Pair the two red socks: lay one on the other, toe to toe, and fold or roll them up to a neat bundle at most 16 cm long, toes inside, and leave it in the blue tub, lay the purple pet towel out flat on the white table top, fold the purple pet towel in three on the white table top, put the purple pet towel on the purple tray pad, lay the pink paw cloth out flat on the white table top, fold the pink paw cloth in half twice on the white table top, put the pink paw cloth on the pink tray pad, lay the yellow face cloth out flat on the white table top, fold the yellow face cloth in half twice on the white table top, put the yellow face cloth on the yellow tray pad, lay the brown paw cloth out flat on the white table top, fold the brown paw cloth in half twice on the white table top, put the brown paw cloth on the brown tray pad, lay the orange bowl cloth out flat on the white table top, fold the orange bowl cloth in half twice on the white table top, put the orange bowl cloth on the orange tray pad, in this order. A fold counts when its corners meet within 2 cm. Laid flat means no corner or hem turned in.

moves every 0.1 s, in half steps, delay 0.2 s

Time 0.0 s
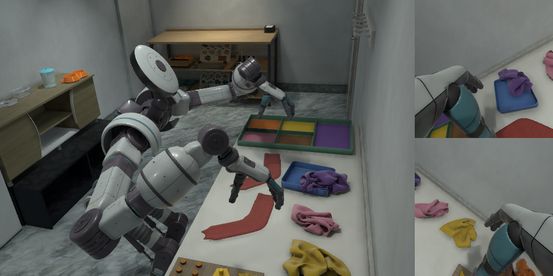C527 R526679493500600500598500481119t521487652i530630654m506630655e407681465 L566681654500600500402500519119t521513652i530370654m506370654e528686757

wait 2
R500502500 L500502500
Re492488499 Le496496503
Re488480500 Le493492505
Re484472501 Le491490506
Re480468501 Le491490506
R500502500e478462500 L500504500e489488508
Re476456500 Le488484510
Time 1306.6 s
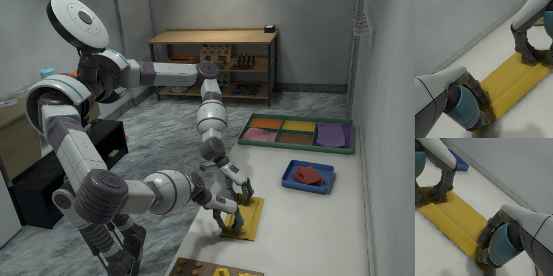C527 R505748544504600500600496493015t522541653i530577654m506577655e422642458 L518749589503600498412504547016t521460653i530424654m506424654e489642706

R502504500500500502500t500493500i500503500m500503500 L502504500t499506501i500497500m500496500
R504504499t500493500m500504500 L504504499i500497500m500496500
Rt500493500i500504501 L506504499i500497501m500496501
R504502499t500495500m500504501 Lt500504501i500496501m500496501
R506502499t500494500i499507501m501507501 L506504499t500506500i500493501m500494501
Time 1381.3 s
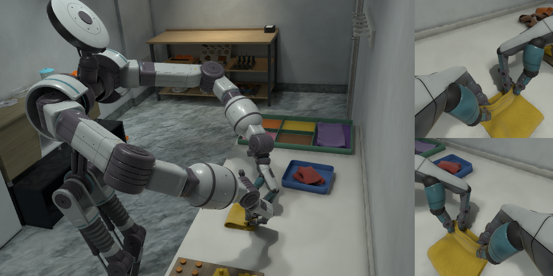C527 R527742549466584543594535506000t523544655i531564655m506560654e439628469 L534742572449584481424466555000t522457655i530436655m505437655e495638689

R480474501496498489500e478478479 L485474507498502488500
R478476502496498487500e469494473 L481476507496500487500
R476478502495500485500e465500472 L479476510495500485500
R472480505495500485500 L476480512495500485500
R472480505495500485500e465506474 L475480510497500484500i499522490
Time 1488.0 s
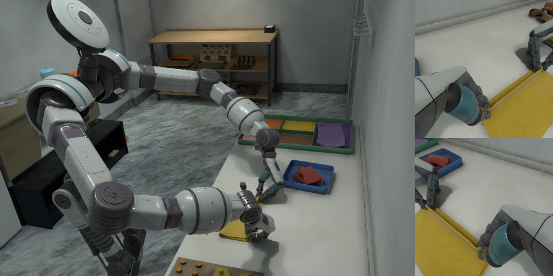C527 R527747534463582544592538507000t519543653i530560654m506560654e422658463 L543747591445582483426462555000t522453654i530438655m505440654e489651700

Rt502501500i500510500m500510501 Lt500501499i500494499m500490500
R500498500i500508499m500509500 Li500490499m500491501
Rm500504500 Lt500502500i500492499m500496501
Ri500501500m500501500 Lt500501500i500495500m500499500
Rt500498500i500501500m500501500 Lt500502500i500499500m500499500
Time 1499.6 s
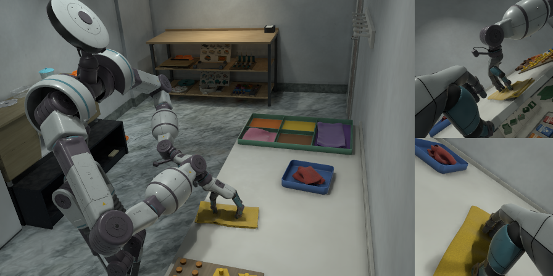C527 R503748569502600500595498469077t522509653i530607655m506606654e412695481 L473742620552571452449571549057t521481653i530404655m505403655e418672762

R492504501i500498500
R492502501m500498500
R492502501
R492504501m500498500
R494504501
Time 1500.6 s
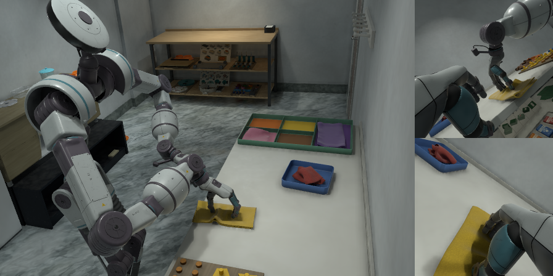C527 R500748570502600500595498468072t521511653i530604654m506603654e411695481 L473742620552571452449571549057t521481653i530404655m505403655e418672762

hold
R500502500
R500490500
R498476500500498500500
R492462499499494492500t500498500i500502500m500502500 L500500498
R482454499499488482500t500500501i500501500m500502500e480482469 L499502496
R465456496500486476500t500496500i500505500m500506500 L496502490
R454462492499484474500t500500501i500501500m500502500 L496502489
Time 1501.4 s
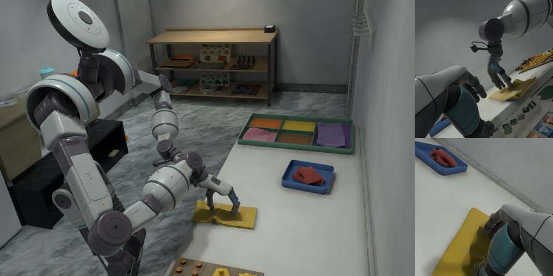C527 R499743570506600499596494471073t521511653i530604655m506603654e409693477 L473742620551571452449571549057t521481653i530404655m505403655e418673762

R450476493497484474500t500497500i500504500m500505500 L495502485
R450490493497482474500t501500500i500501500m500501500e436484458 L497504482
R448502491499482474500t500500499 L494506477
R445506487499484474500i500498500m500498500 L493508471
R443508488499484474500t500503500i500496500m500496500e422482463 L490510465
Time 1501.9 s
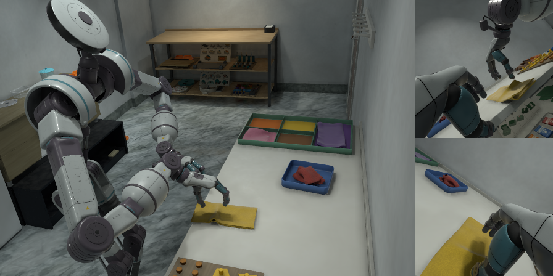C527 R488735568529596500595471486079t522508654i530608655m506608654e393689466 L472743616552571452449571549057t521481653i530404655m505403655e418677759

R443506488499482472500t500507500i500495500m500497500 L489508461
R441508488499482472500t500502500i500499500m500499500 L491510459
R439512490499484474500t500504500i500497500m500497500 L490512457e511538470
R440518494497484474500t500503500i500496500m500495500 L491510459
R442530496498484476500t500504500i500495500e442484484 L491510459
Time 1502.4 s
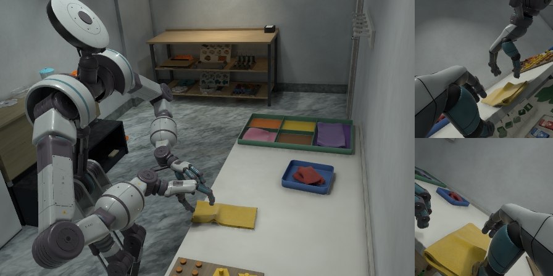C527 R474736565551586505586448500071t522513653i530604655m506605654e373684458 L469745606551571452449571549057t521481653i530404655m505403655e420686753

R444544496500484478500t500501500i500499500m500499500 L489510459
R449554497500486480500t500508500i500495500m500498500 L489510461
R455552500499488484500t499500500i500499500 L491508469
R467540500500492488500t500502500i500498500 L492506477
R484522499t500511499i500492499m500495499 L496504489
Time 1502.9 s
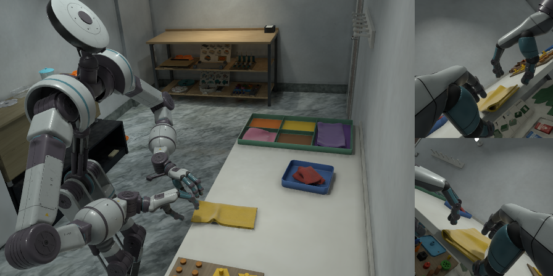C527 R461745565567574512573432511060t522519653i530598655m506600655e360683456 L467748596551571452448571549057t521481653i530404655m505403655e421695745

R494510501500498498500t500501500i500499500m500499500
Rt500498500i500501500m500499500
hold
R502502500 L502500500
R510506496 L506504497
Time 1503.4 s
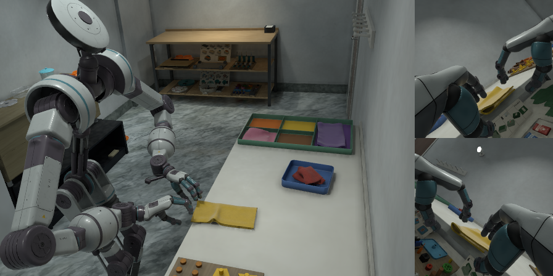C527 R457748565570570514569429514056t521521653i530596654m506597654e359684456 L466748594552571452449571549057t521481653i530404655m505403655e421696744

R517510495 L509510494
R521514494 L511514494e508506490
R521512494 L513514496
R521512494e516504501 L511514496
R519514495 L511514496
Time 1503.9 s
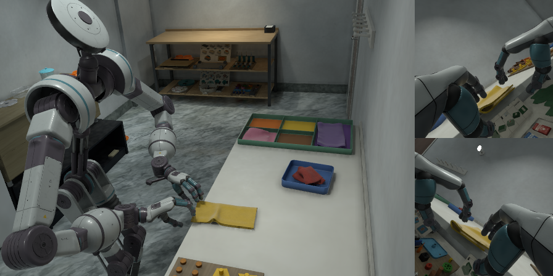C527 R461751564569571514569429514058t521519653i530597654m506597654e360685457 L468751593552571452449571549057t521481653i530404655m505403655e422697742

R514518498 L508518497
R510520498 L508520499
R504520499 L502518500
R500514500 L500512500
R500508500 L500508500
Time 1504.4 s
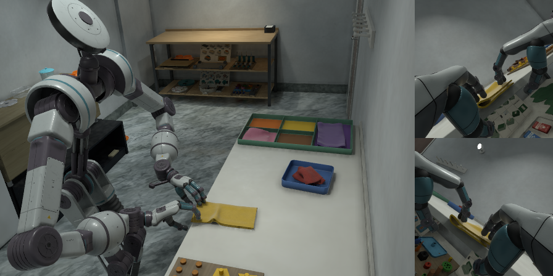C527 R465755563569571514569429514058t521519653i530597654m506597654e363687458 L470755592552571452449571549057t521481653i530404655m505403655e422699741

R500506500 L500508500
hold
hold
R498502500 Li499500500
R496502501m500499500 L500504500m501501499
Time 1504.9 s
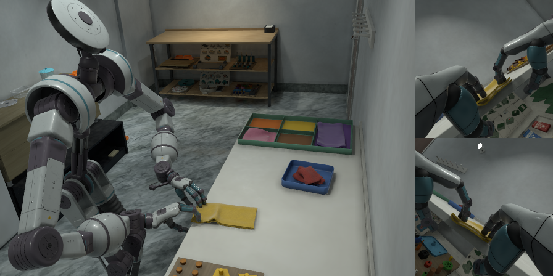C527 R465757563570570514569429514059t521519653i530598654m506598654e363687459 L470756592552570452449571548058t521481653i530403655m505402655e422700740

R494504501i500498500
R492502503m500498500 L498504500i500501500
R492502503
R490502504i500497500 L498502500i500502500
R490502502 L498502500m500502500
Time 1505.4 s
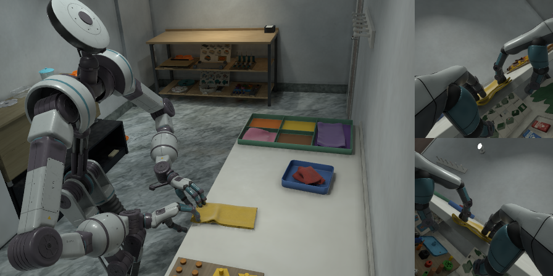C527 R463757563570570514569429513060t521519653i530599655m506598655e362687459 L470757592552570452449571548059t521481653i529402655m506402654e421700740

R490502502i500497500 L496502501i501503500
R490502502i500496500m500497500 Lm500503500
R492502503 L498504502
R494502503 Li500503500
hold
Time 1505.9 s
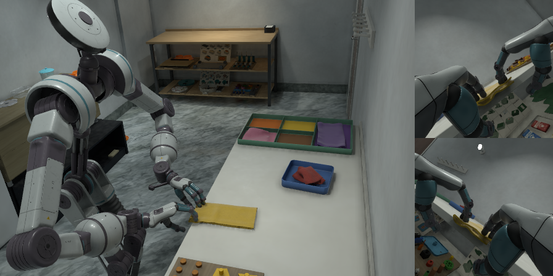C527 R461756564570570514569429514059t521519653i530597655m506598655e361687459 L469756592552571451449571548059t521481653i530402655m506402654e421700740

hold
R498502500 L500502500m499503500
R498498500 L500498500m499504500
R498494500 L500494502i500504499e506494501
R500490500m500498499 L500490502
R500486500 L500486500
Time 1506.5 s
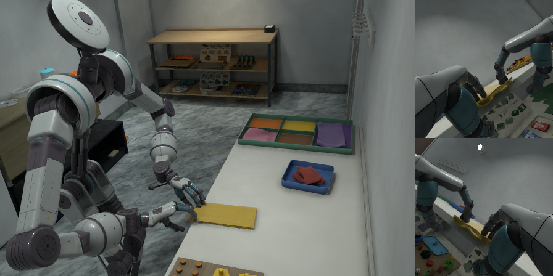C527 R461756564570570514569429514058t521519653i530596655m506596655e361687458 L469756592552571452449571549057t521481653i530404655m505404655e421699741

R500486500i500499500m500501500 L498486500i500499500m501500500
R500486500i500502500 L498486500i500498501m501498500
L500492500i500497501
R500496500m500501500 Lm500498500
Ri500501500 L500500500
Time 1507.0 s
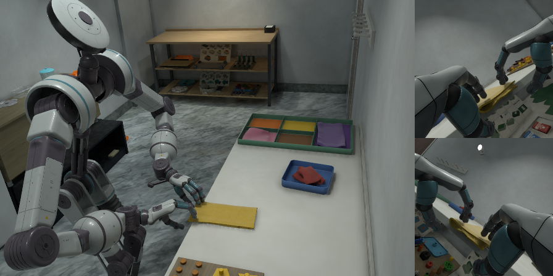C527 R461753564569571514569429514057t521519653i530596655m506596654e360686458 L469753592552571452449571549057t521481653i530404655m506404655e422698742

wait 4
L498500500
hold
hold
hold
R504500510 L501502492
R509500519e516512509 L499502482
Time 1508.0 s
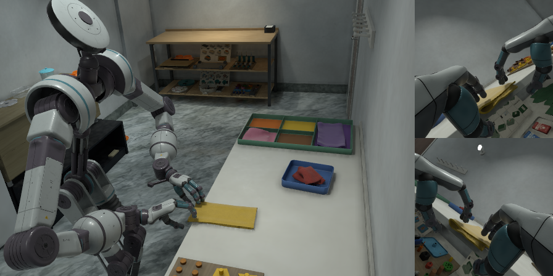C527 R461753564569571514569429514058t521519653i530597655m506597654e360686458 L469752592552571452449571549058t521481653i530403655m506403655e422698742

R514500522 L500500478
R516500520 L503500481
R518504511 L512504486
R524504498t500501500 L519504491
R525504492 L525502494e517500491
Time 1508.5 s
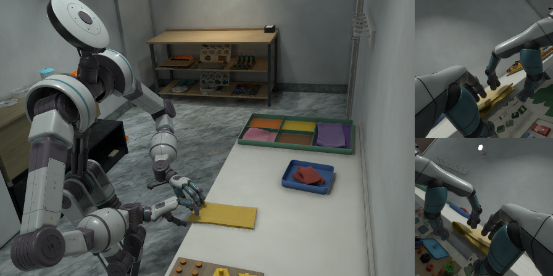C527 R464753569569571514569429514058t521519653i530597655m506597654e364689460 L470753588552571452449571549058t521481653i530403655m506403655e423701738

R523502492t500502500i500498500m500498500 L523500494t500498500i500502500m500502500
R513500496t500505500i500495500m500495500 L516498497t500499500i500501500m500501500
R504496497t500506500i500496500m500498500 L504498501t501493499i500505499m500502499
R495496497t500501500i500499500 L499496504t500499500i500502500m500501500
R493496497t500502500i500498500m500497500 L497496505t500496500i500505500m500505500
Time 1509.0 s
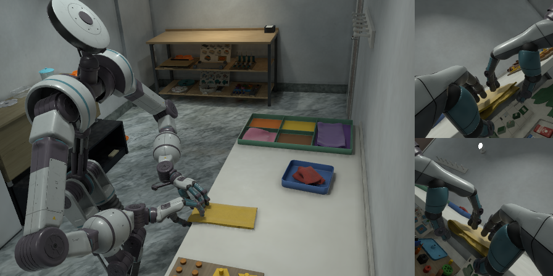C527 R469753567569571514569429514050t521523653i530593655m506594654e366689460 L474753587551571452449571549054t521479653i530405655m506404654e425701737

R493494497t500504500i500495500m500493500 L497494505t500495500i500506500m500508500
R493492497t500508500i500493500m500490500 L497492505t500491500i500510500m500510500
R495492497t500511500i500492500m500489500 L497492505t500490500i500511500m500511500
R496492499t500510500i500491500m500490500 L497492505t500491500i500510500m500510500
R496492499t500510500i500490500m500495500 L497492505t500491500i500505500m500505500
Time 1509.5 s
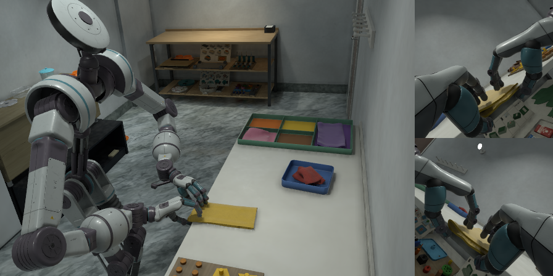C527 R467751566569571514569429514035t522530653i530586655m506584654e364688459 L473751588551571452449571549034t522470653i530416655m506415654e425700738

R496492499t500508500i500494500m500495500 L497492505t500491500i500505500m500505500
R496494499t500505500i500494500m500495500 L498494502t500492500i500505500m500505500
R498496498t500503500i500495500m500495500 L500496502t500498500i500505500
R502498498t500504500i500494500m500495500 L502498502t500498500i500506500m500505500
R504498497i500494500m500495500 L504498501t500497500i500505500m500505500
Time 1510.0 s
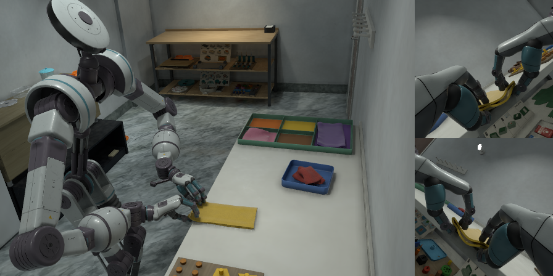C527 R466749566569571514569429514015t522541653i530576655m506576655e364687458 L473750589551571452448571549013t522458653i530425655m506424654e425699739

R504498497t499504500i500494500m500495500 L504498501i500506500m500505500
R504498497t499505500i500494500m500495500 L504498499t500497500i500506500m500505500
Ri500493500m500494500 L502498500t499496500i500507499m500505500
Rt500501500i500492499m500494500 Lt499495500i500508499m500505500
Ri500491498m500494499 Lt500494500i500508499m500506500
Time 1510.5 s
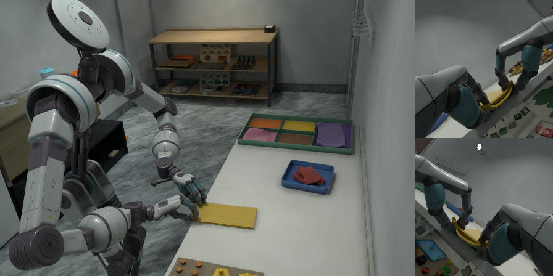C527 R467749566569571514569429514005t522544654i530570656m506569655e364686458 L473749589551571452449571549006t522457653i530431656m506431655e425699739

Rt500507498m500497499 Lt500498499i499503499m500507499
Rt501520494i499486495m501495497 Lt500490497i499508497m500504498
Rt502532488i498479491m501491495 Lt501476492i499515494m500508495
Rt503538485i498475489m501489494 Lt503464487i499521491m501511494
Rt504535485 Lt504460484i498523489m501512493
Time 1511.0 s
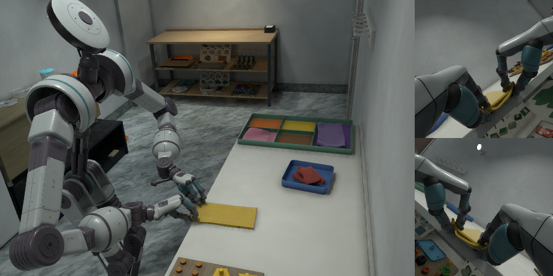C527 R467749566570571514569429514002t522543654i529566656m506565655e364686458 L473749589551571452449571549003t522459655i530437655m506435655e425699739

Rt504530488i503478491m501492495 Lm501512494
Rt502526490i500481492m501493496
Rt502523492i501483493m500495497 Lt503463485
Rt502518495i504486496m500497499 Li497525489
Rt501513496i502489496m500498499
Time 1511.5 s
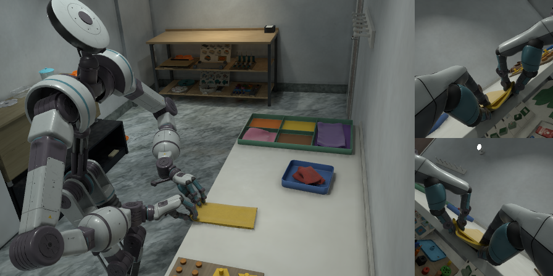C527 R467749566569571514569429513001t522544654i528567656m506564654e364686458 L473749589552571452449571549000t523456654i531435656m505435655e425699739

Rt500511497i501490497
hold
Rt499513497i499489497
Rt499514496i499489496
R502498500t500516495i499489496m500497498 L502498500
R506490499500500502500t500517495i499489496m500496498 L506490499500500502500
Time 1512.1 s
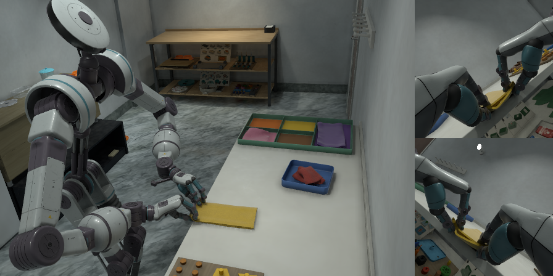C527 R467749566570571514569429514002t523542655i530565656m506565654e364686458 L473749589552571452449571549000t522456654i530435656m505435655e425699739

R510482496501500506500t500519494i499489496e510484490 L512480498501500506500
R515476495504500510500 L518474497504500510500
R523472492504500513500t500517495i500490497m500497499 L524472496504500513500e536476500
R531470491505500517500t500518495 L529470493505500517500
R537468490506500521500i500489496m500496498 L535468492505500519500
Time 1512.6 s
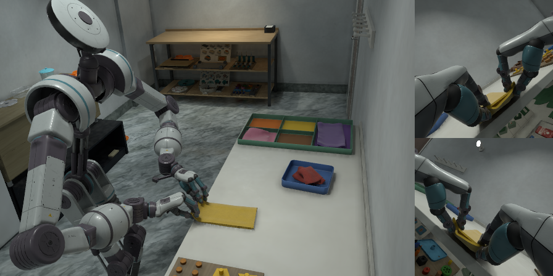C527 R470745565565575515574433512002t522542655i530564655m506564654e366683456 L477744588547575453444566550000t522456654i530435656m505435655e430696740

R538468487506500521500t500520494 L537470491506500521500
R536468488506500523500t500521494i499488496 L537470491508500523500
R536468488506500525500t500522493i498488495m501496498 L539470491508500525500
R538468487506498525500t500523493i498487495m501495498e544454484 L539468491509500527500e569446486
R540470487507498527500t500523493 L539470491509500527500i498525489
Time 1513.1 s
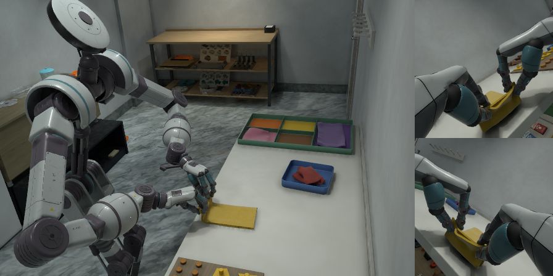C527 R479737562549585519585449508001t523543655i531565656m505564654e374675452 L486737586532585457433552553000t522456654i530435656m505435655e443687737

R540470487507500527500i499483494 L541470491509500527500
R540474487507500527500t501524492m500495498 L541476493509500529500
R542478485507500527500t501525491i500482493m500494497 L543478492509500527500m502512494
R546482484507500527500t502527491i500482493 L545482490509500527500e559442477
R546484484509500527500t502528490i499481493m501493497 L545484490509500527500
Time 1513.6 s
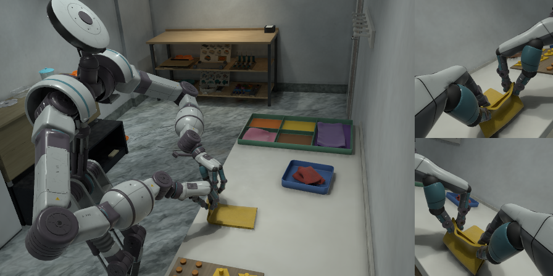C527 R489731560528593525595470506001t522543655i529565656m505563654e386664450 L495730583510592463423531556000t522456655i530436655m505436655e459674733

R548486483509500527500i498481492 L549486489509500527500
R548490483507500527500t502530489i499480492e553456501 L549490489509500527500
R548492483506500525500t502531488i500480492m501493496 L549494489508500525500
R548494483506500523500t502533488 L549496489508500525500
R548502483506500523500t502534487 L547502492508500523500e539460465
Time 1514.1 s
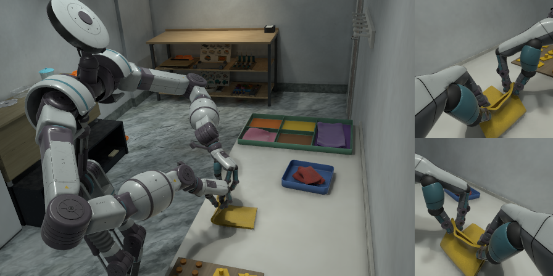C527 R500728557506595532600492505000t523542655i531563655m506562654e398655450 L506728580488595470418508557000t522457655i530436655m506436655e472661725

R548506482506500521500t502535487i498480491m500492496 L547506490507500519500
R548510482503500520500t502536486i498479491 L547510490505500519500
R546514482503500518500 L545516490505500519500
R546514484505500517500t504538485i500478490m501492496 L547516492507498517500
R544518482505500517500i501476490e542490519 L545520492507500515500e523488459
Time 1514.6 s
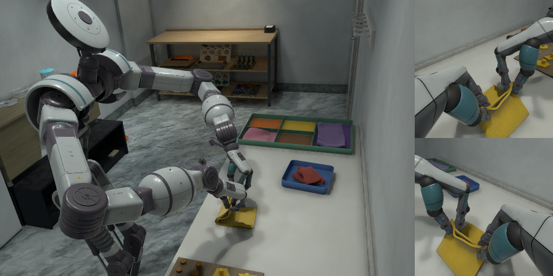C527 R511730553488592537599510505000t521542655i527564655m505561654e410651454 L516729577470592475419490557000t522456655i530436655m506436655e480655715

R542522485503500516500t504539484 L543522492505500515500
R538524485503500516500i497475489m502491495 L539526493505500515500
R530530489505500517500 L533532494507500517500
R527528489505500515500m501491495 L528530495507500515500
R521524490502500512500 L520526497504500513500
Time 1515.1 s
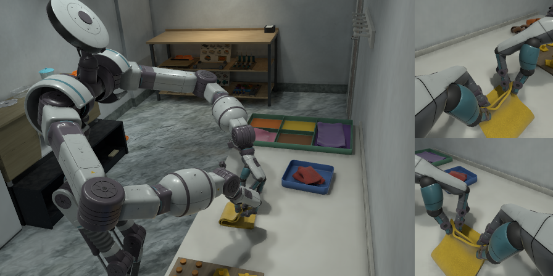C527 R520735551474587541596526506000t523543655i531563655m507561654e420651459 L526735574457588479421475557000t522457655i530436655m506436655e486655705

R513518494501500508500 L512520500504498510500
hold
L503504504
hold
hold
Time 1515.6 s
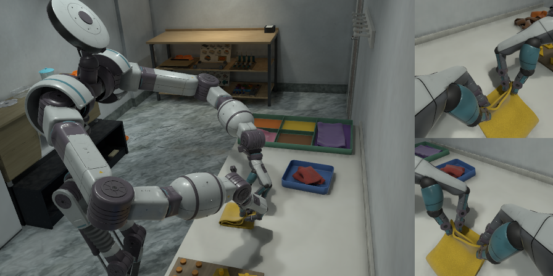C527 R523739550469585543595531507000t522543655i531563655m505561654e423652462 L528738574451585481423468555000t522457655i530436655m506436655e487656700

R502506498498500502500 L503506504
R501508496 L505510503
R504510497500500502500 L505512503500500502500
R504512497501500504500 L505512503501500504500
R504514497 L506512501503500504500
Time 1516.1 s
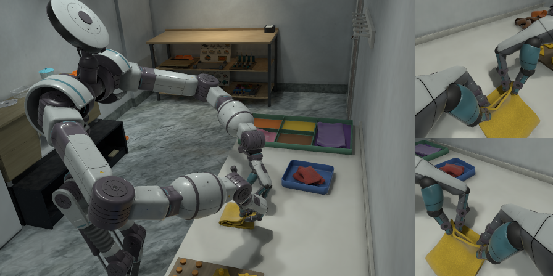C527 R524740550468585543594532506000t522543655i531563655m505561654e424653463 L529740574450585481423468555000t522457655i530436655m506436655e487657699

R503514495501500504500 L506514501503500504500
R503516495501500504500 L506516501
R503516495501500504500 L506516499501500504500
R501514496501500504500 L506514501503500504500e504500489
R503512495501500504500 L504514501503500504500
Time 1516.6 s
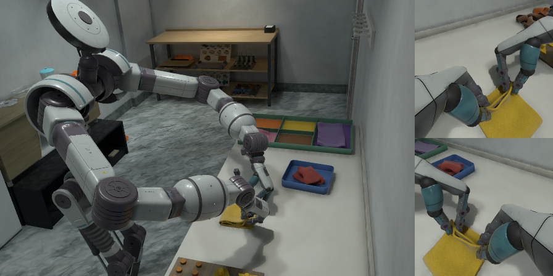C527 R524743550465583544593536507000t522542655i531563655m505561654e426655465 L530742573447583481424465555000t522457655i530437655m506436655e487659697

R504510497 L503512504
R502508498500500502500e507498505 L503510504500500502500
L503506504500500502500
hold
hold
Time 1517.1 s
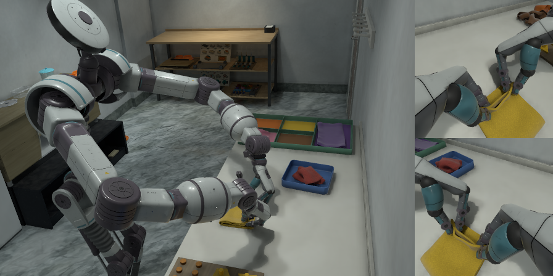C527 R525745550463582544592538507000t522542655i531563655m505561654e427656466 L531744573446582482425463555000t522457655i530437655m506436655e487659695

hold
hold
Rt502531488i498484493m501496497 Lt502471489i499516493m501507496
Rt500514495i499498498m500505499 Lt501487495i500502497m500499498
Rt499503498i499507499m500510500 Lt500498498i500493499m500493499
Rt499500498i499509499m500510500 Lt499500499i500492499m500493499
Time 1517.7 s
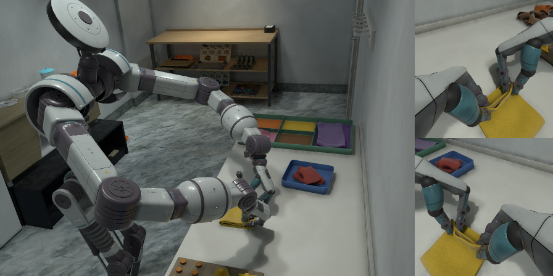C527 R525745550463582544592538507000t522544655i531565656m506563654e427655466 L531744573445582482425462555001t522456654i530434656m506434655e487659695

Rm500508501 Lt499501500m500495500
Rt499499499i499504499 Lt499501500i500497499m500497500
Ri500501500m500501501 Li500499500m500500501
Rt500497500i500501500m500502500 Lt500502500m500499500
Rt500496500i500502500m500502500 L500500500t500504500i500498500m500497500
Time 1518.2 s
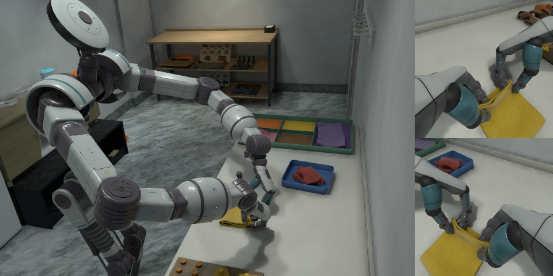C527 R525745549463582544592538507011t521544653i529575654m506574654e427655466 L531745573445582482425462555010t521456653i530426654m506427654e487659695

Rt500497501 Li500498500
R500498500i500501500 L500498500
Rt500497500i500502500m500503500
R502496500t500496500i500503500m500504500 L502498500t500504500i500496500m500496500
R502496500t500499500i500501500m500501500 L502496500t500502500i500499500m500499500
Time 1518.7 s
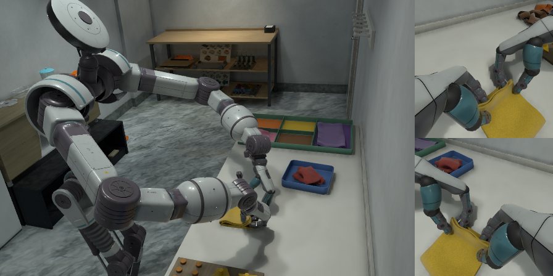C527 R525745549463582544592538507017t521540653i530577654m506576654e427655466 L531745573445582482425462555016t521460653i530424654m506424654e487659695

R504496499t500497500i500503500m500503500 L504494499t500505500i500496500m500496500
R504496499i500503500 L504494497m500497500
R506496499 L506496497
R506494497 L506496497
R508496497 L510496498
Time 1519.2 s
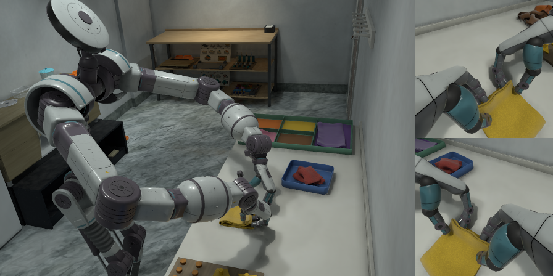C527 R526744549463582544592538507025t521536653i530581654m505581654e427655466 L531743573445582482425462555026t521465653i530419655m506419654e488659695

R510498496 L512496500
R513500496 L514498500
R515498493 L516498497
R517496491 L518496497
R517494493 L520494499
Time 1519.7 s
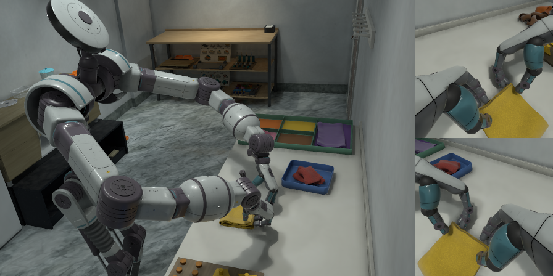C527 R529743548463582544592538507026t521535653i530581654m505581654e429655467 L535743573445582482425462555026t521466653i530419655m506419654e488659693

R519492493 L520492497
R519490493 L520490497
R518484489 L520484499
R516480487 L521478502
R511474484 L517474507e508480501
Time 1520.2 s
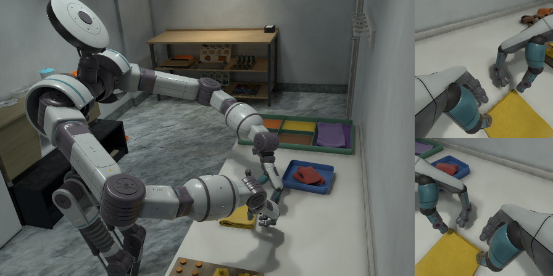C527 R534740545463582544592538507026t521535653i530581654m505581654e431655468 L540740572445582482426462555026t521466653i530419655m506419654e489658690

R505472485 L514474512
R502474486e499482492 L510476510
R500480490 L506480509
R501488494 L503488506
hold
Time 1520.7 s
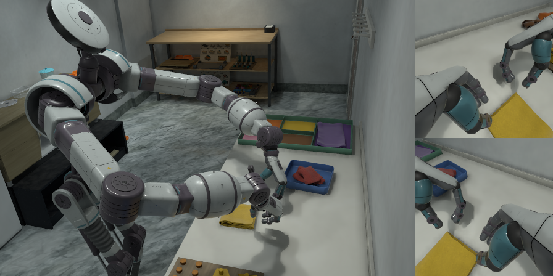C527 R535734542463582544592538507026t521535653i530581654m505581654e431652467 L543734574445582482425462555026t521466653i530419655m506419654e490655691

hold
hold
hold
hold
R496498503500494498500t501499500m500501500 L500492510499500496500i500499500m500499500
R495494505499488494500t501498500i500501500m500502500 L500482520498500490500t500501500i500498500
